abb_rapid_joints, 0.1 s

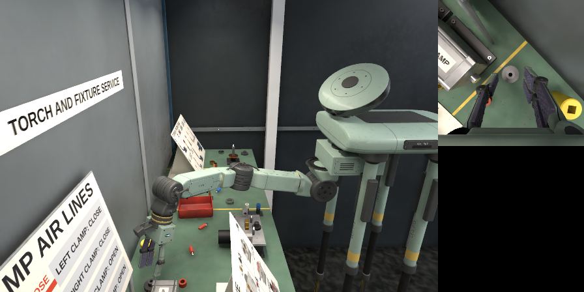R joints -6 103 -82 47 -89 85 9, 859 392 76, 23 23 -94, 71 -70 0, 49. Torso joints 616. Base. Camera 645 1092 730, 0 -94 -35, -100 0 -1
MoveAbsJ [-6.2,102.7,-82.5,46.8,-88.7,85.2,8.6], vmax, fine, tool0;
g_MoveTo 49.4;
Set_torso [616.0];
Set_base [0.0,0.0,0.0];

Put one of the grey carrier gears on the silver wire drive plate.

MoveAbsJ [-6.1,102.1,-82.7,47.1,-88.9,84.6,8.8], vmax, fine, tool0;
g_MoveTo 39.4;
Set_base [-0.2,-0.2,0.0];
